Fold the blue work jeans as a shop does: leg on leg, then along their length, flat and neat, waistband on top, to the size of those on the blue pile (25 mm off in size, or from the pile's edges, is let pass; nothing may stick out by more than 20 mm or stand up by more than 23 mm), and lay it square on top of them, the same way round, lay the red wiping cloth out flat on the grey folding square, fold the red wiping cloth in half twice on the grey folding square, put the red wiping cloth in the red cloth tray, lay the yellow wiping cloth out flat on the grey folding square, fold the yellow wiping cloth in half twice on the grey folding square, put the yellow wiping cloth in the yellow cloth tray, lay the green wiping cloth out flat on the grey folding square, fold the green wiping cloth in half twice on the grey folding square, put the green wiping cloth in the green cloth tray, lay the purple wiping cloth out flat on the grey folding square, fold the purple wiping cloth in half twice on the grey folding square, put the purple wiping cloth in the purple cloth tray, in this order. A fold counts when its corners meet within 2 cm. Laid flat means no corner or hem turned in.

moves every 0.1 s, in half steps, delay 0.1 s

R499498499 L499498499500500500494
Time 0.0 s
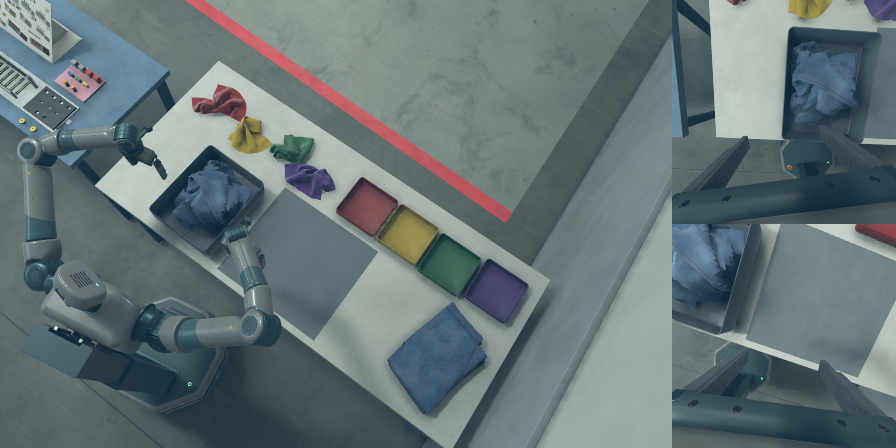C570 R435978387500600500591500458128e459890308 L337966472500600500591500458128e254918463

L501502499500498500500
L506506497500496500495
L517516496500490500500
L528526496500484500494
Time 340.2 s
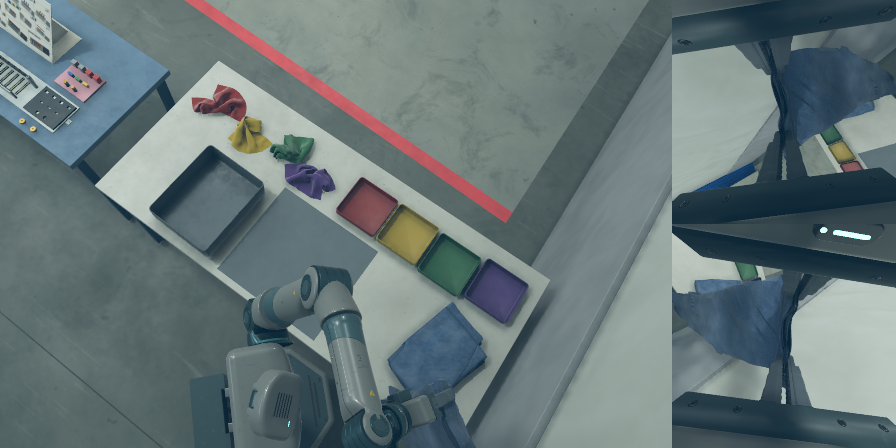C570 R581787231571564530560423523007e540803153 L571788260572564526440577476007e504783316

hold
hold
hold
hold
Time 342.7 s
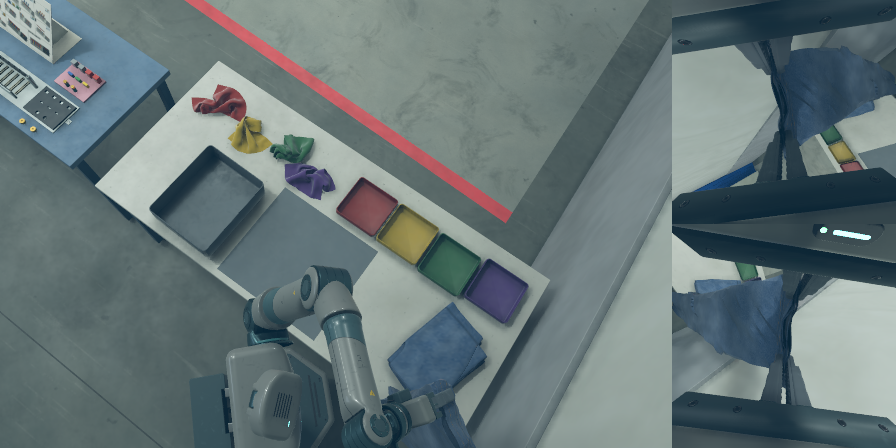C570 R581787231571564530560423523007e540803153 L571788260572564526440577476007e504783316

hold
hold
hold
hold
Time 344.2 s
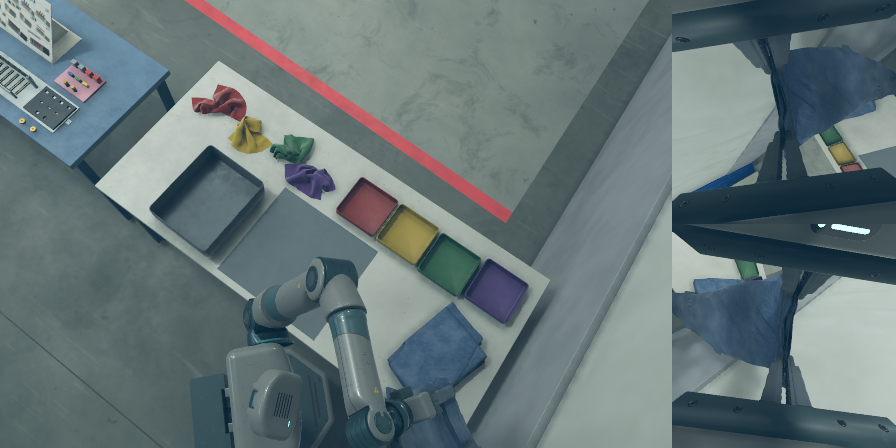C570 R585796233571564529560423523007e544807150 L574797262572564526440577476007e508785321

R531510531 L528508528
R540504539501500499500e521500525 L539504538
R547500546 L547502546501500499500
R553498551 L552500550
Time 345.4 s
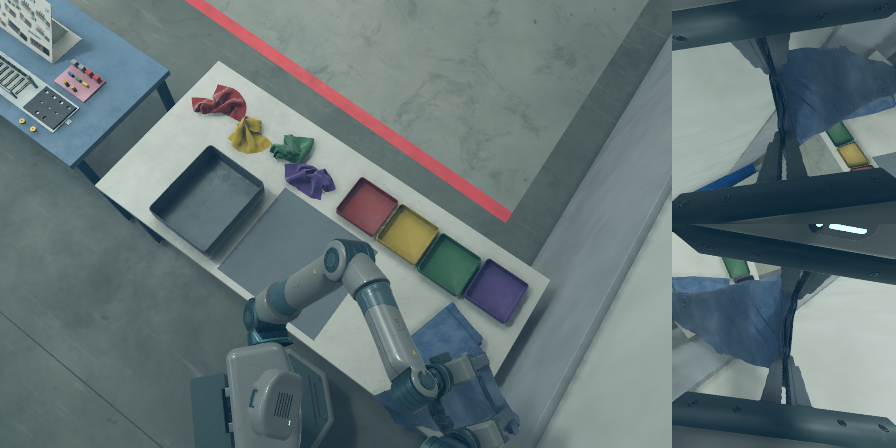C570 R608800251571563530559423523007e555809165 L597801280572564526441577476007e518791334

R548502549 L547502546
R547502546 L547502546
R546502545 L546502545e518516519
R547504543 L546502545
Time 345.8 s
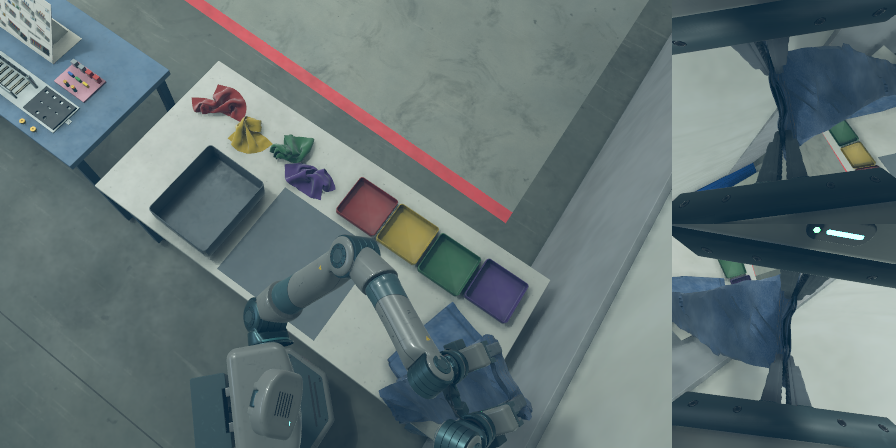C570 R616801258571563530559423523007e557809172 L605802287572564527441577477007e521794338

R549506544 L546502542
R549508544 L547506543
R550510546 L547508543
R552510550 L552510547
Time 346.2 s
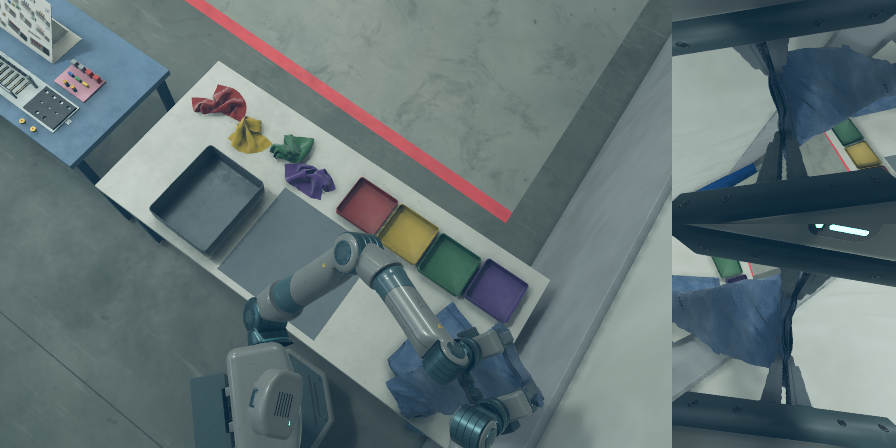C570 R624802265571563530559423523007e561809178 L613803293572564527441577477007e524796340

R555512553501498499500 L555514550501498499500
R556516554e521514557 L556518551
R558518553501496499500 L556520551500496497500
R555520547 L550522549500496497500e523524513
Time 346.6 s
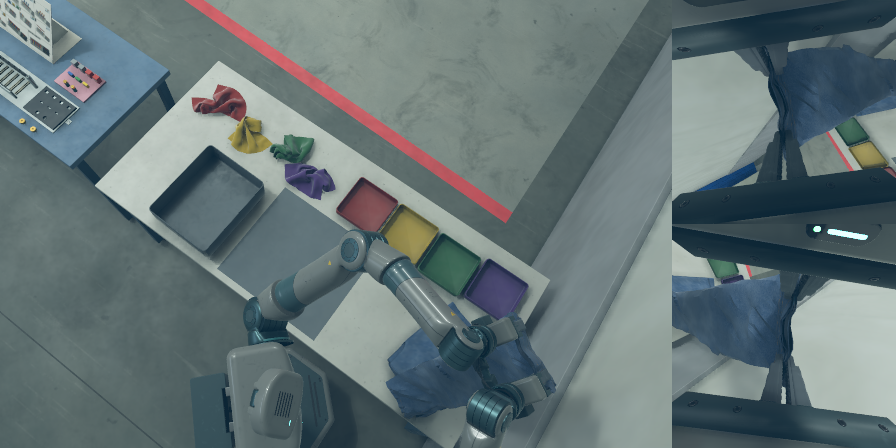C570 R633804273571563531559423524007e564811187 L622805301572564527441577476007e527800343

R549520544501496499500 L545518546
R536514535 L534514537501498499500
R524510527 L522508526501498499500
L512502514
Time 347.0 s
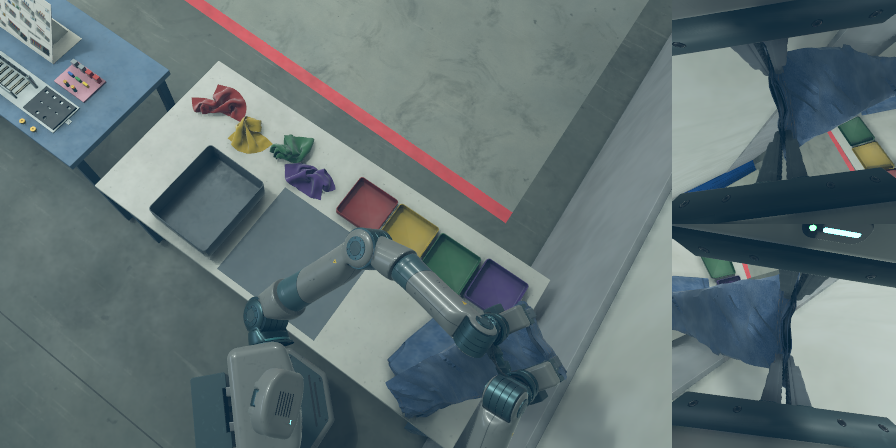C570 R642808280570563532558423525007e567813194 L631809308572564528441577475007e530803345

R503500506
hold
R496496499
hold
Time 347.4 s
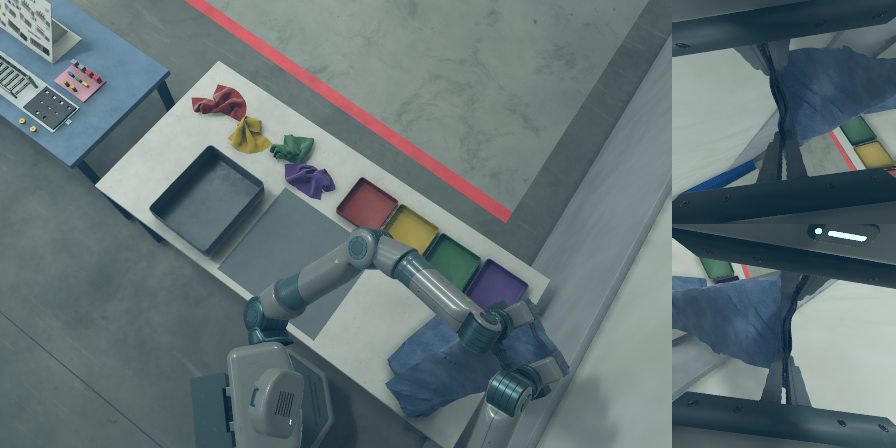C570 R644809282571563532558422525007e568814196 L633810310572563529442577475007e531804346

hold
hold
hold
hold
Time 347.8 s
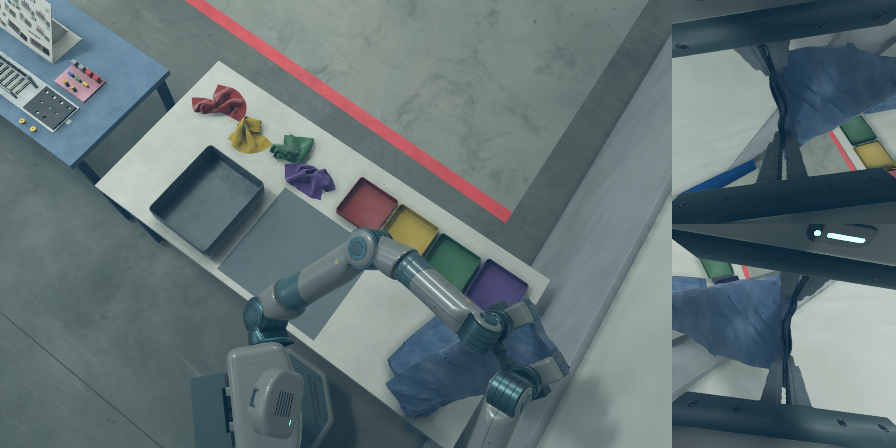C570 R644809282571563532558422525007e568814196 L633810310572563529442577475007e531804345

hold
hold
hold
hold
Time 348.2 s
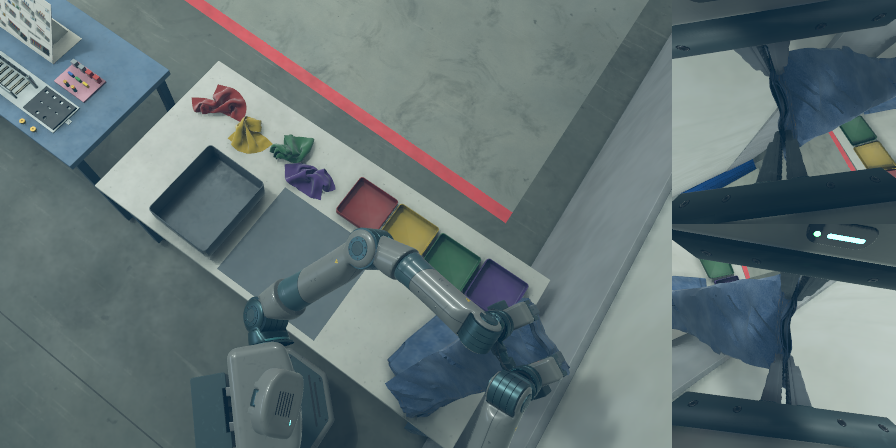C570 R644809282571563532558422525007e568814196 L633810310572563529442577475007e531804346

hold
hold
hold
hold
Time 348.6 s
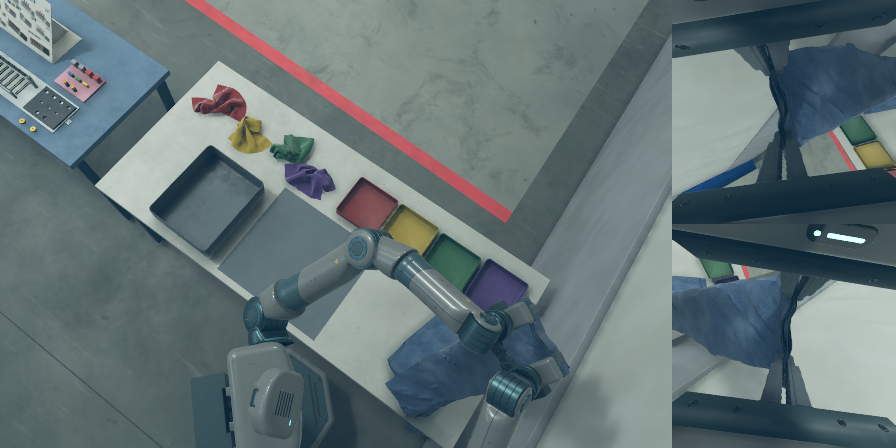C570 R644809282571563532558422525007e568814196 L633810310572563529442577475007e531804346

hold
hold
hold
hold
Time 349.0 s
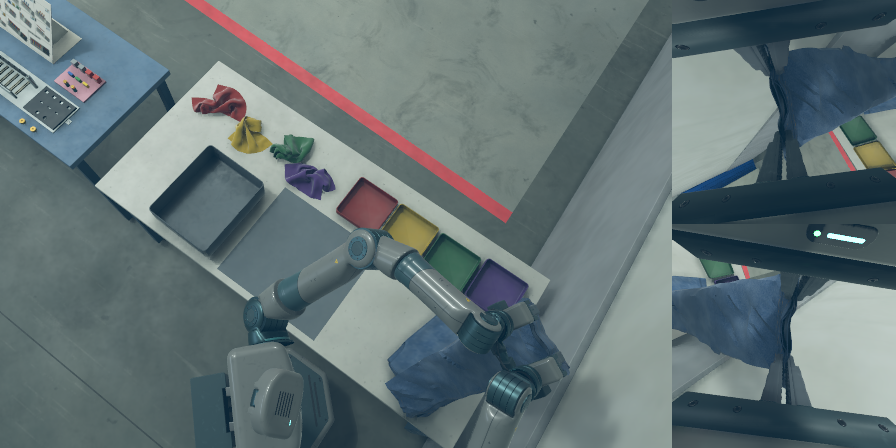C570 R644809282571563532558422525007e568814196 L633810310572563529442577475007e531804346

hold
hold
hold
hold
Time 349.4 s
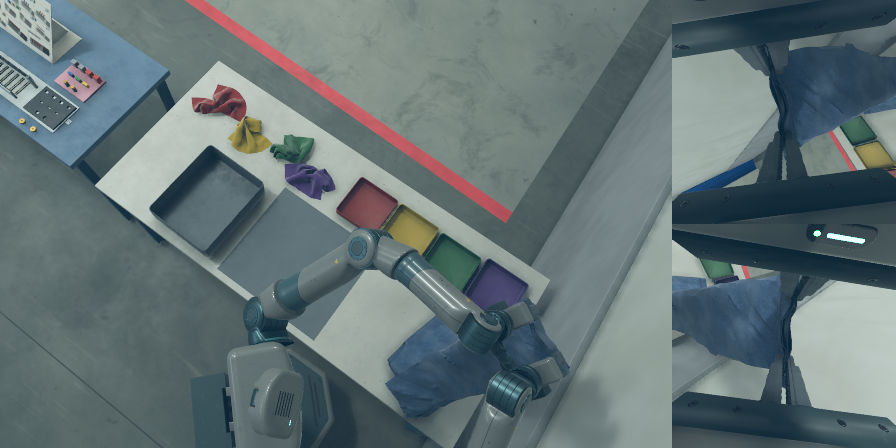C570 R644809282571563532558422525007e568814196 L633810310572563529442577475007e531804346

hold
hold
hold
L496498502
R502498504 L502498504
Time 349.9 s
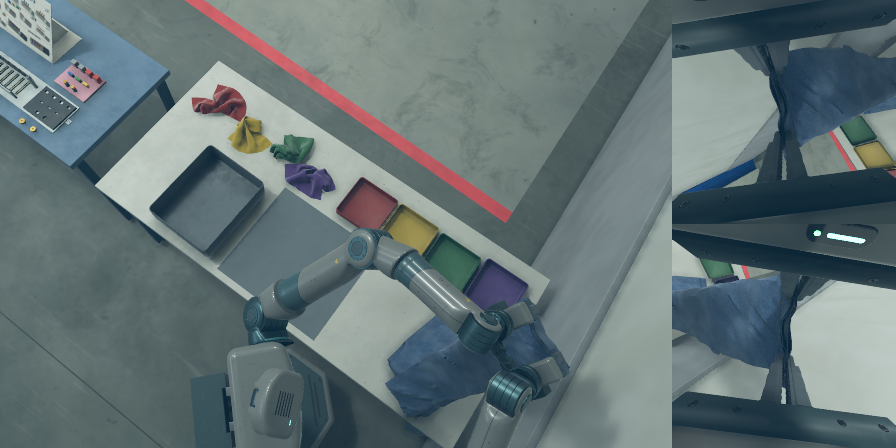C570 R644809282571563532558422525007e568814196 L633810310572563529442577475007e531804346

R509500511 L509500511
R521504522501498499500 L521504522
R533508532 L531508531500498497500
R541510541500498497500 L540510539
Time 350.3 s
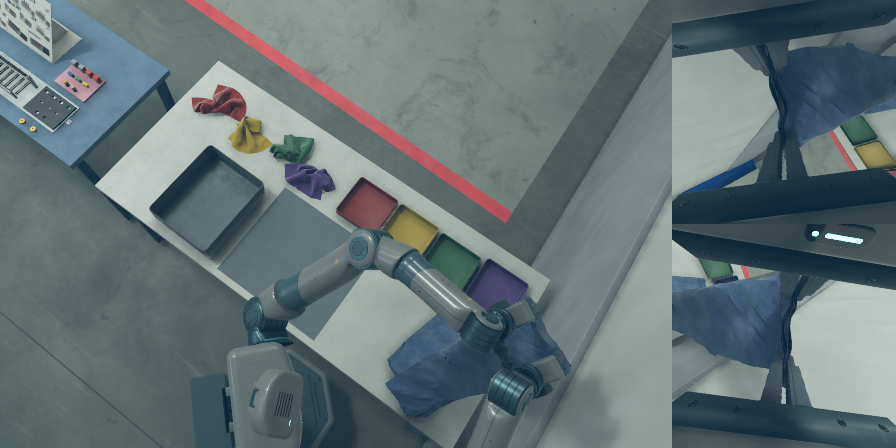C570 R646809283571563533558422525007e568815198 L634810311572563529442577475007e532805346

R547512546 L544512543501498496500
R549512544501498496500 L545510546
R544510540 L540508542503498497500
R535506532 L531504534
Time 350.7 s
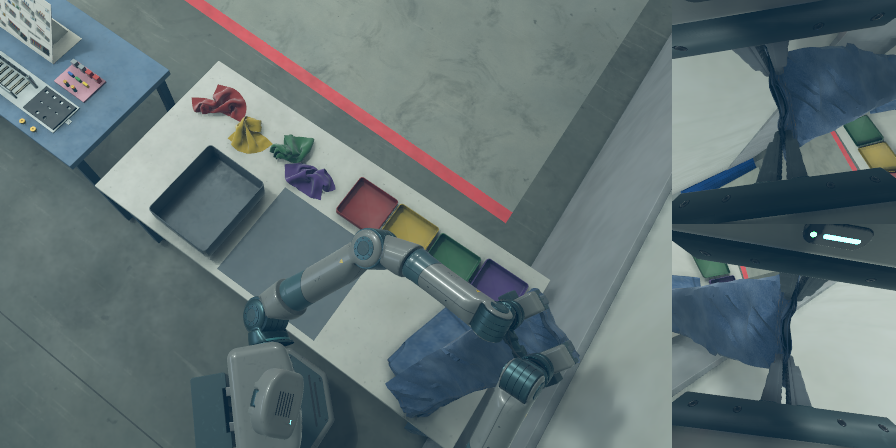C570 R654812290570563533557422526007e569817207 L642813318572563530443578474007e535808347

R525504520 L522502523
R513500512 L510500512
Le504502496
L497496500
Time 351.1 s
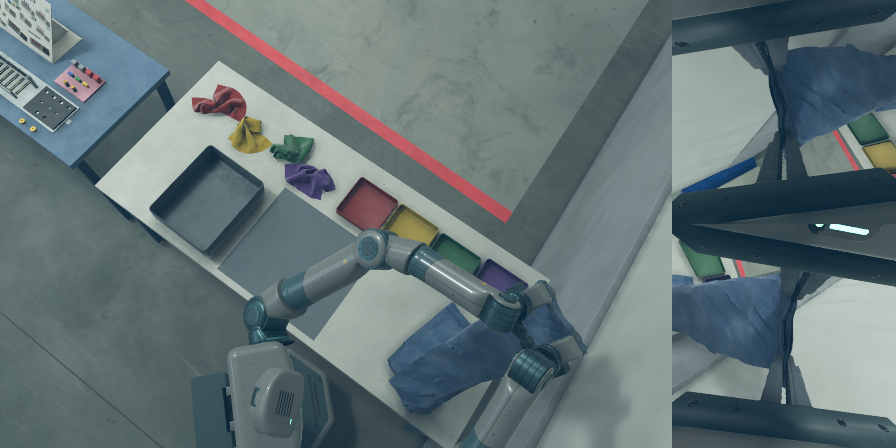C570 R659813294571562534556422526007e570819213 L647814323572563531443578474007e537810347

hold
hold
hold
hold
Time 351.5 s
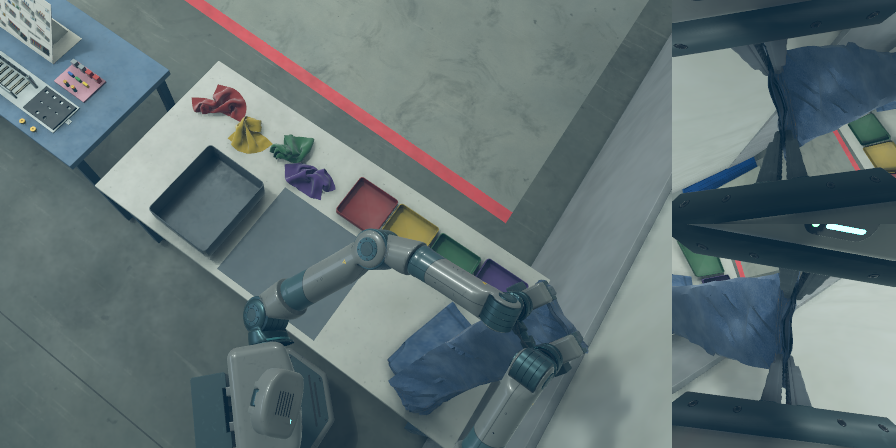C570 R660813295571562534556421526007e570819214 L647814323572562531443578475007e536810347

hold
hold
hold
hold
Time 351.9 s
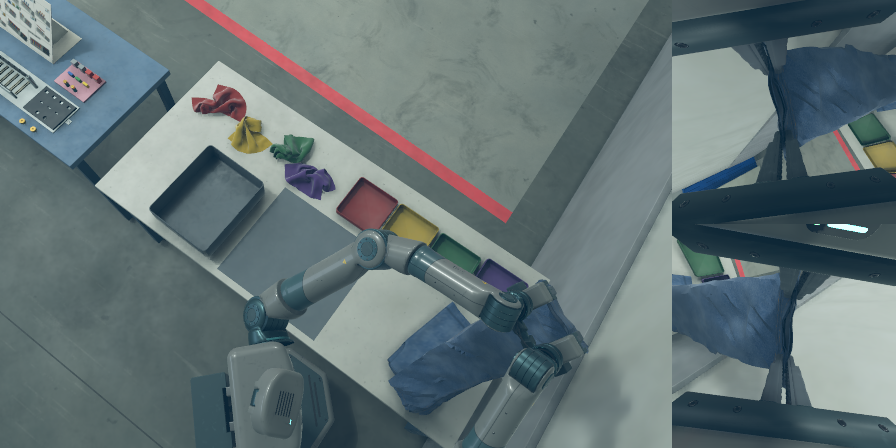C570 R660813295571562534556421526007e570819214 L647814323572562531443578474007e537810347

hold
hold
hold
hold
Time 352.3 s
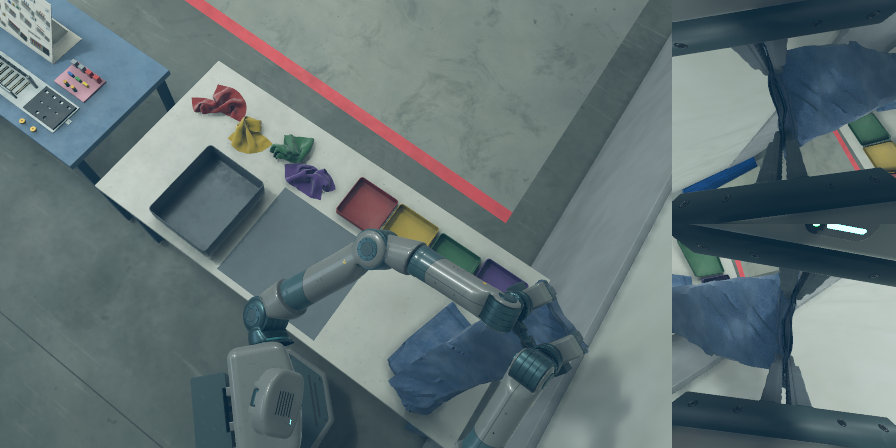C570 R660813295571562534556421526007e570819214 L647814323572562531443578475007e537810347

hold
hold
hold
hold
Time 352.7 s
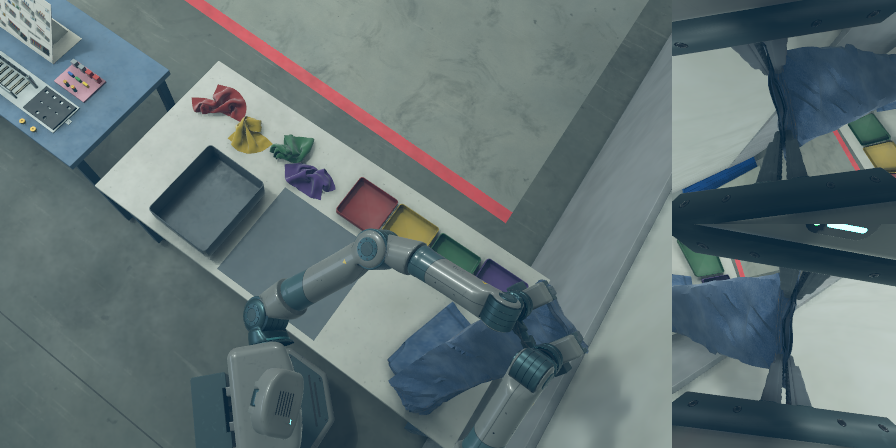C570 R660813295571562534556421526007e570819214 L647814323572562531443578474007e537810347

hold
hold
hold
hold
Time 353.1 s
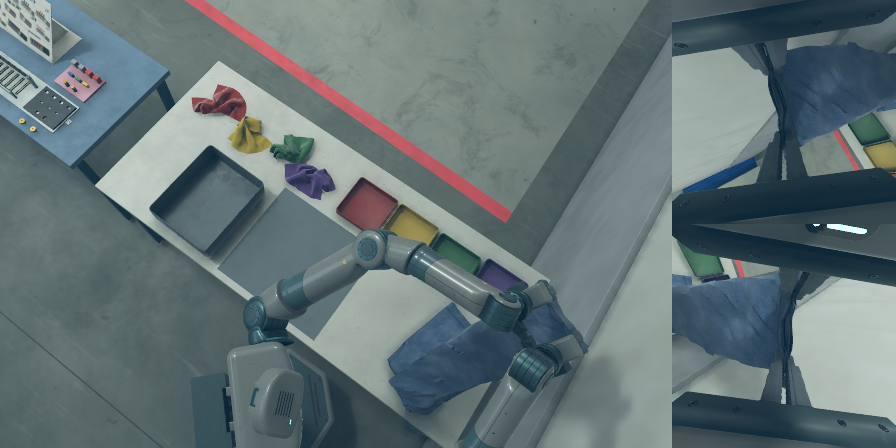C570 R660813295571562534556421526007e570819214 L647814323572562531443578474007e537810347

hold
hold
hold
hold
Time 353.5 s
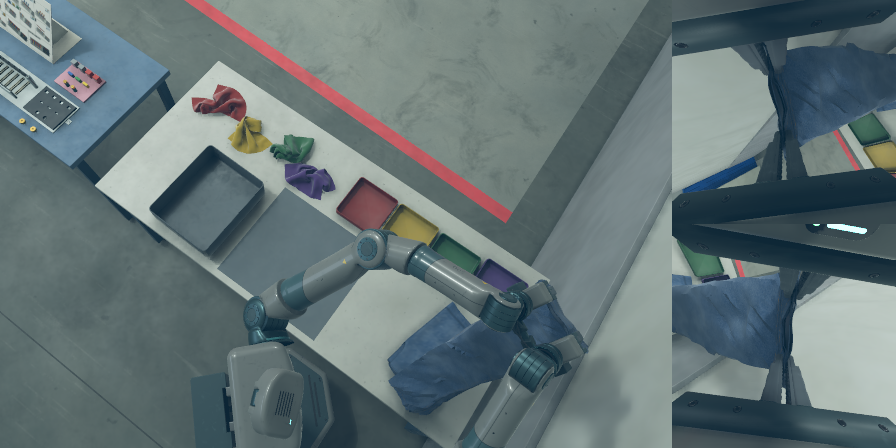C570 R660813295571562534556421526007e570819214 L647814323572562531443578474007e537810347

hold
hold
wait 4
R496494499 L497492500
R499490501 L500488503
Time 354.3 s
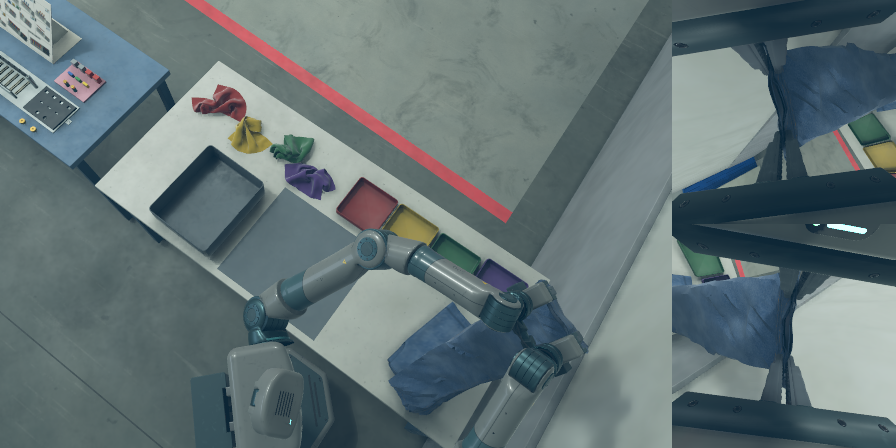C570 R660813295571562534556421526007e570819214 L647814323572562531443578474007e537810347

R502482504 L504484504
R506478505 L505480507
R503478506 L503480506
R502482504 L503482506
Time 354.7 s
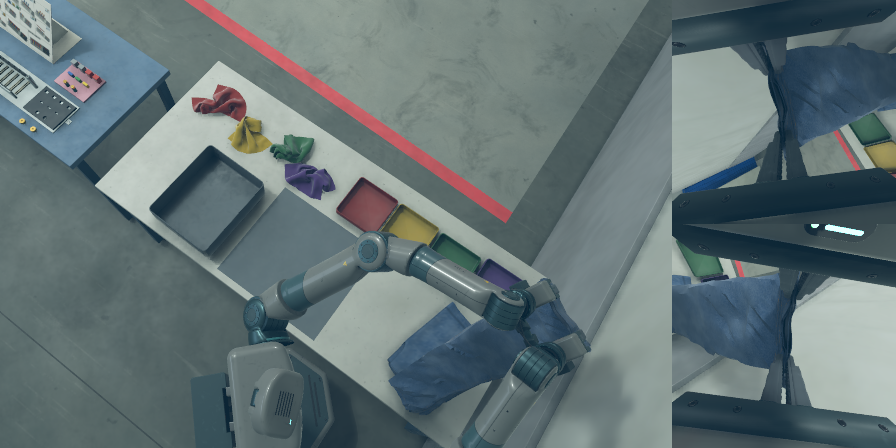C570 R661811296571562534556421526007e569818217 L649813324572562531443578474007e537810346

R499488501
hold
hold
hold
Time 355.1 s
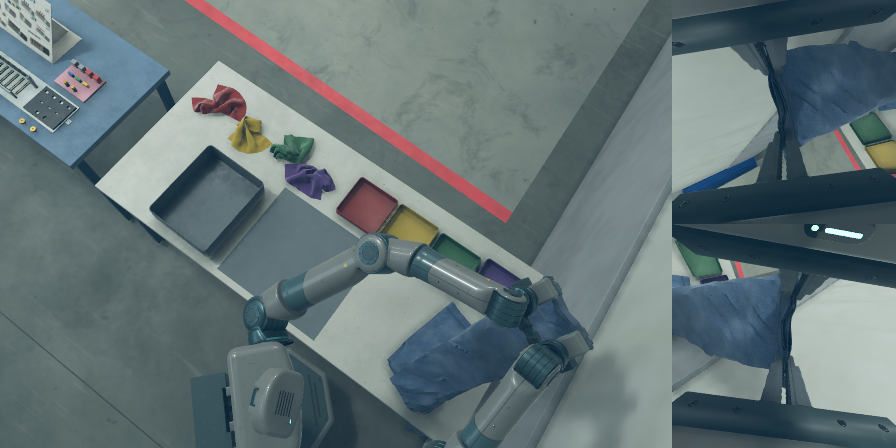C570 R662810296571562534556421526007e568817221 L649811324572562531443578474007e537809344

hold
hold
hold
hold
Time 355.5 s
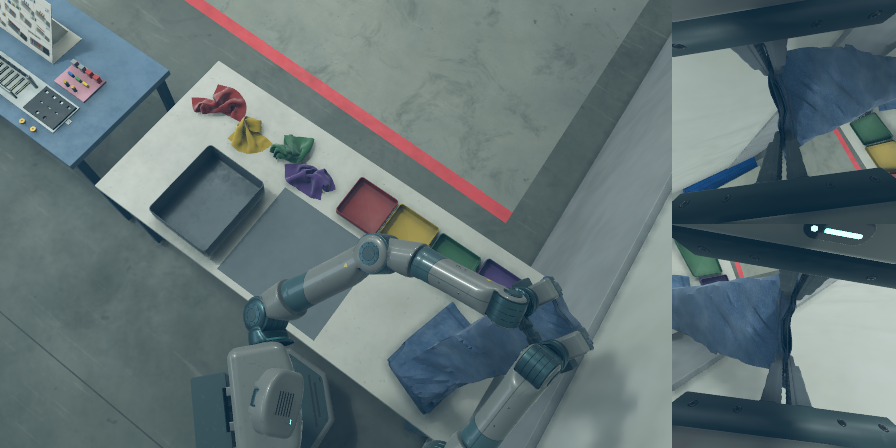C570 R662810296571562534556421526007e568817221 L649811324572562531443578475007e537809344

hold
hold
hold
hold
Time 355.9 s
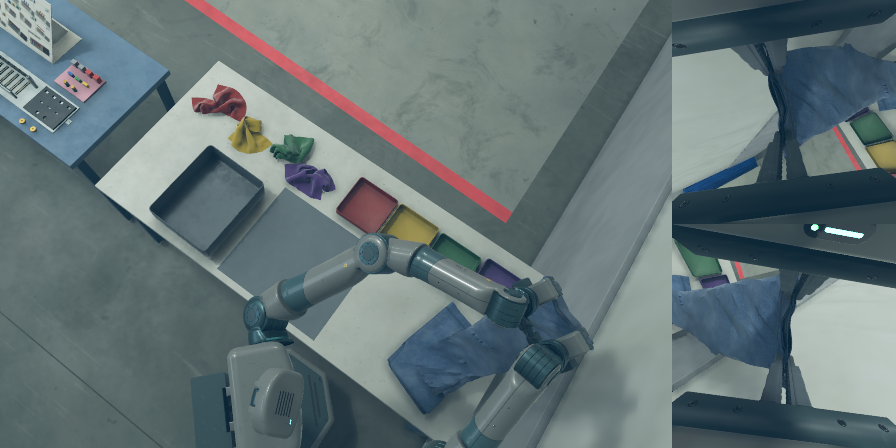C570 R662810296571562534556421526007e568817221 L649811324572562531443578475007e537809344

hold
hold
hold
hold
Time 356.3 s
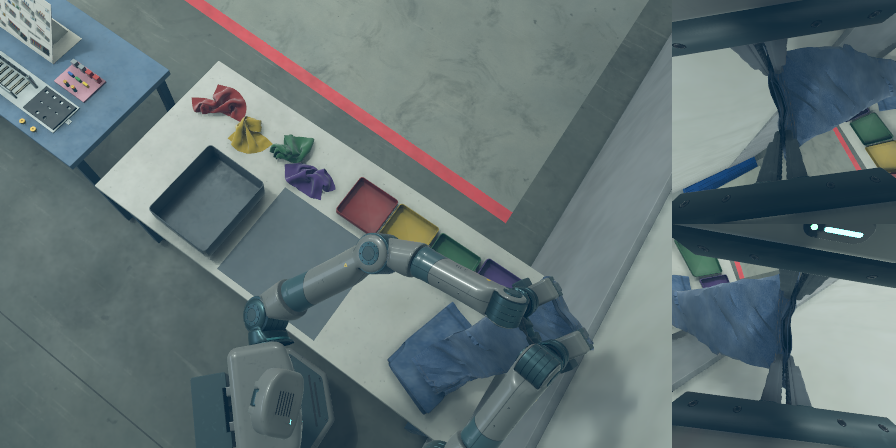C570 R662810296571562534556421526007e568817221 L649811324572562531443578475007e537809344

hold
hold
hold
R494496497
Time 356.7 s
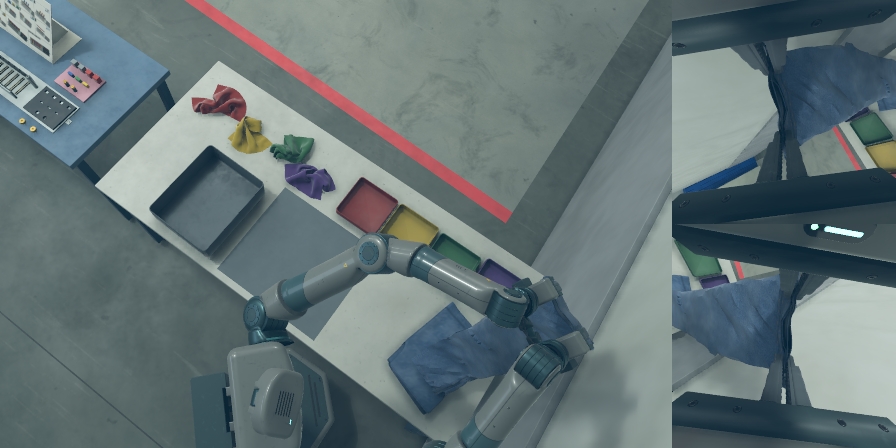C570 R662810296571562534556421526007e568817221 L649811324572562531443578475007e537809344

hold
hold
hold
hold
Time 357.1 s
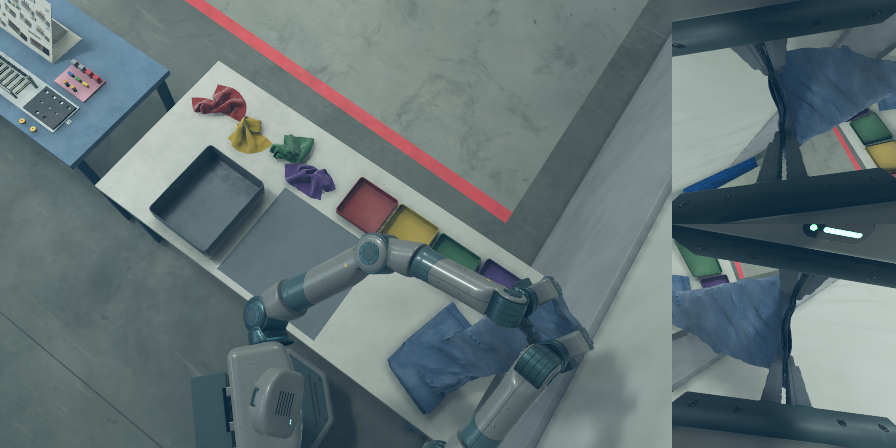C570 R662810296571562534556421526007e568817221 L649811324572562531443578475007e537809344

hold
hold
hold
hold
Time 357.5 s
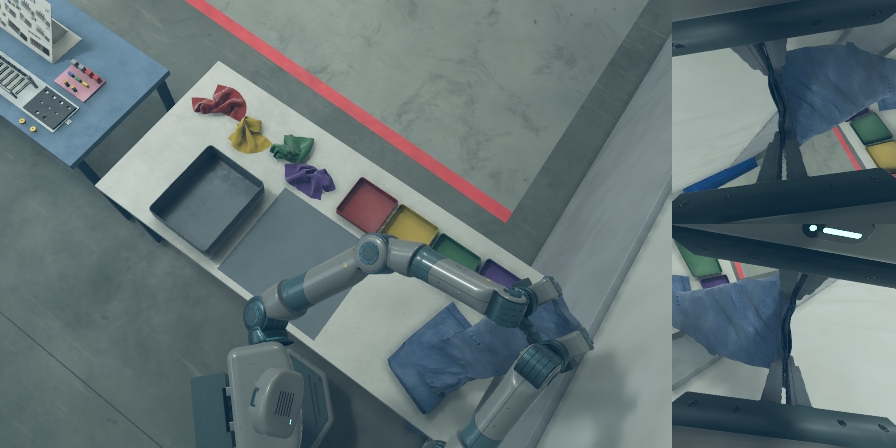C570 R662810296571562534556421526007e568817221 L649811324572562531443578475007e537809344

hold
hold
hold
hold
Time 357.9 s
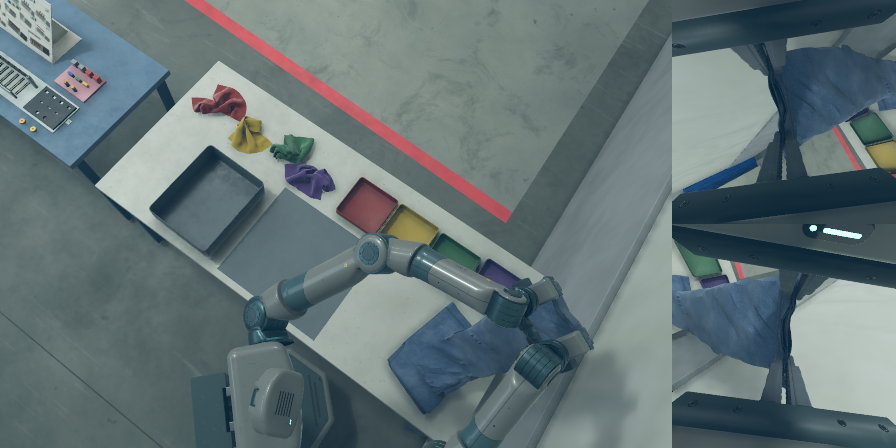C570 R662810296571562534556421526007e568817221 L649811324572562531443578475007e537809344

hold
hold
hold
hold
